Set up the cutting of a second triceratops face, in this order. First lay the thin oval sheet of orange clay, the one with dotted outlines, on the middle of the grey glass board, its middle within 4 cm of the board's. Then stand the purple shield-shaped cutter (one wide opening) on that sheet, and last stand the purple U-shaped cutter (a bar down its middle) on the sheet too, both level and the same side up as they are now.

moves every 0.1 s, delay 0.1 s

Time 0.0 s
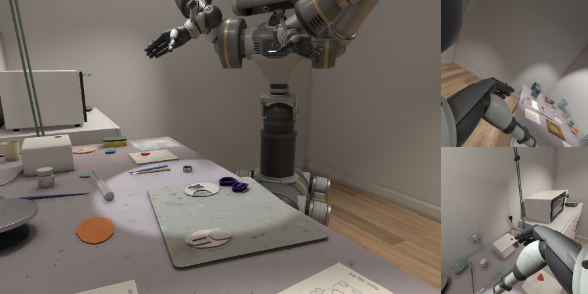C514 R452487515455564438419500558081t513490603i518589604m503589605r489590602l476588586e453419580 L552489477454538420413499550081t513510603i518411604m503411605r489410602l476412586e610438491

hold
Rm500499500
Ri498500500m500484499r500491501l500498501
Ri496500500m500463488r500464495l502480506
Ri496500500m501453468r502446473l505455497
Ri497500500m502464463r502456456l506448473
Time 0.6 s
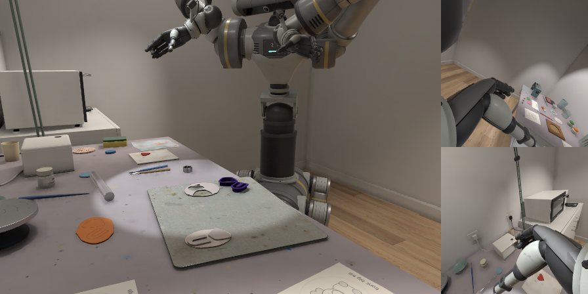C514 R452487515455564438419500559073t513490603i515589604m503562599r489566601l477576590e453419580 L552489477454538420413499550081t513510603i518411604m503411605r489410602l476412586e610438491

Rm501484473l503468461
Rm501496488l502489470
Rm500499495l500500486
Rt500501500i501501500m500498497r500501496l501500496
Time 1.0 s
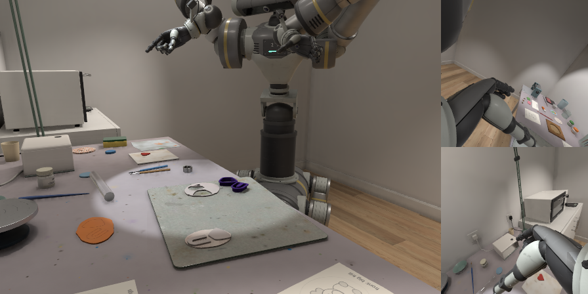C514 R452487515455564438419500559061t513489603i513589604m505536565r491533559l482532553e453419580 L552489476454538420413499550081t513510603i518411604m503411605r489410602l476412586e610438491

Rt500499500i506510496m500498504
Rt500499500i507507497m500504509
Rt500499500i505507497m500504509
Ri502508495m499505509
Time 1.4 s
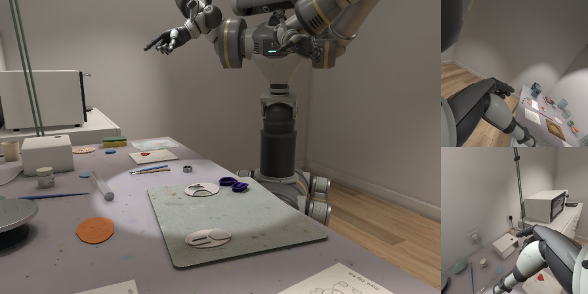C514 R452487515455564438419500559066t513489603i519596601m505538572r491534556l482533551e453419580 L552489476454538420413499550081t513510603i518411604m503411605r489410602l476412586e610438491

Ri501510494m499506509
Ri501509494m499507509
Ri501511492m500507508
Ri501510492m500505507
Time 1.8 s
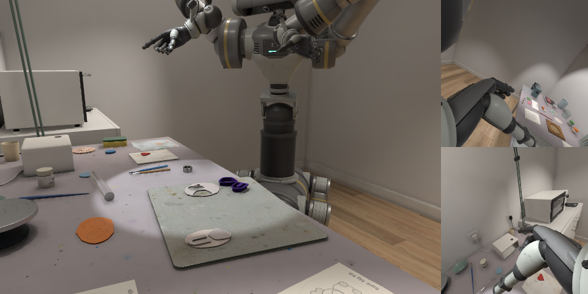C514 R452487515455564438419500559074t513489603i520606595m504544582r491534556l482533551e453419580 L552489476454538420413499550081t513510603i518411604m503411605r489410602l476412586e610438491

Rm500503506
Rm500502505
Rm500502505
Rm500502505
Rm500502505
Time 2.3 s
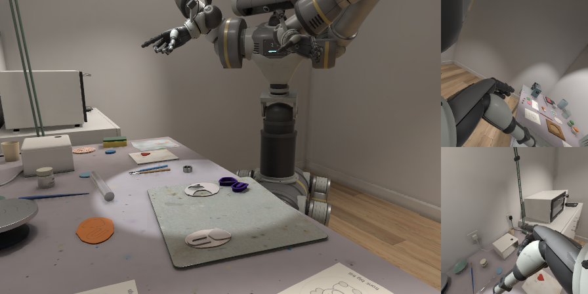C514 R452487515455564438419500559081t513489603i521615588m504549591r491534556l482533551e453419580 L552489476454538420413499550081t513510603i518411604m503411605r489410602l476412586e610438491

Rm500503504
R498501501499502498500m500503504
R495503503497504494500m500503504e497502508
R492505505496506490500m500503504e495503513
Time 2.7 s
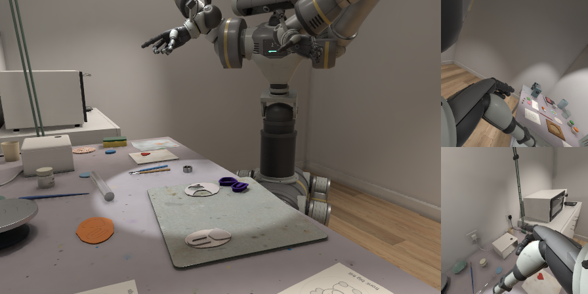C514 R452487515455565438420502560081t513489603i521615588m504553597r491534556l482533551e452419580 L552489476454538420413499550081t513510603i518411604m503411605r489410602l476412586e610438491

R490507506494509487500m500503504e492504517
R488509507491512483500m499503504e491506521
R487512507489514479500m499503504e488509526
R488513506486516475500m500504503e487512530
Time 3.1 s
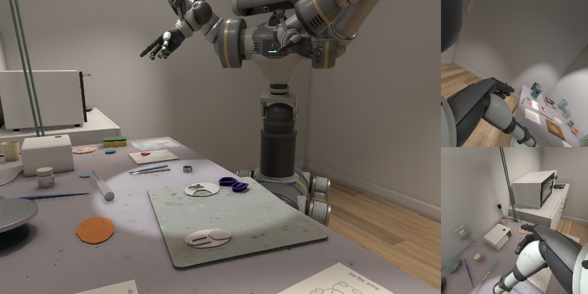C514 R447491518462567436436530570081t513489603i521615588m503557603r491534556l482533551e448422590 L552489476454538420413499550081t513510603i518411604m503411605r489410602l476412586e610438491

R490514505483518471500m500503502e486516532
R492514502480520467500e485520534
R494512497478522463500e484525535
R496510491475524460500e484531534
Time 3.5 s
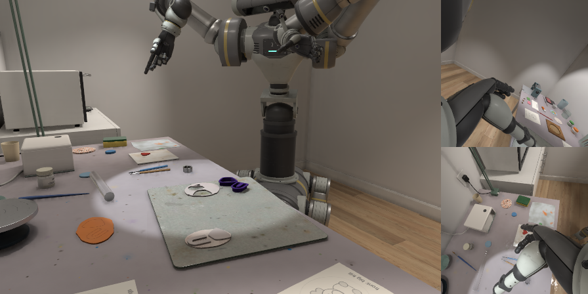C514 R444497519473563427482571568081t513489603i521615588m503560605r491534556l482533551e442430605 L552489477454538420413499550081t513510603i518411604m503411605r489410602l476412586e610437491

R497506484472526457500e484537532
R497500478470527454500e484543528
R495493473469528452500e484548523
R491488468469529450500e485551516
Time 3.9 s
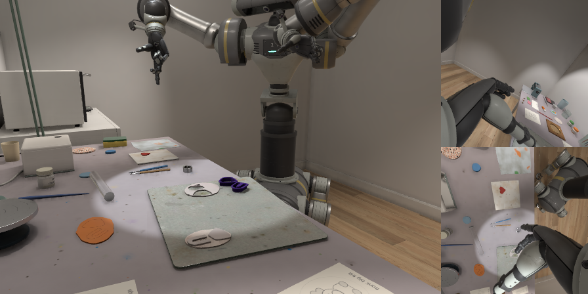C514 R442496509476543413556579524081t513489603i521615588m503560605r491534556l482533551e435447616 L552489477454538420413499550081t513510603i518411604m503411605r489410602l476412586e610438491

R485485464470530447500e486554508
R479485461471530445500e488554499
R474485460473529445500e490554490
R471490459476529445500
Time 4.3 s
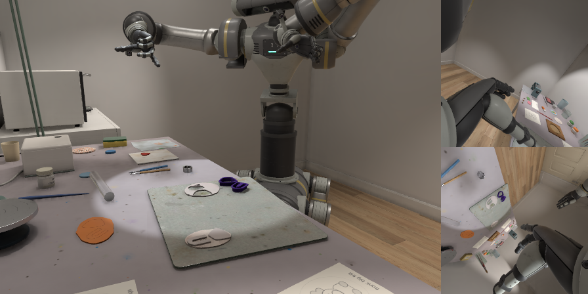C514 R433490493465529411594512467081t513489603i521615588m503560605r491534556l482533551e430470616 L552489477454539420413499550081t513510603i518411604m503411605r489410602l476412586e610438491

R470497457479528444500e494550473
R472507455483526445500
R477513451488525448500
R486521451492523450500
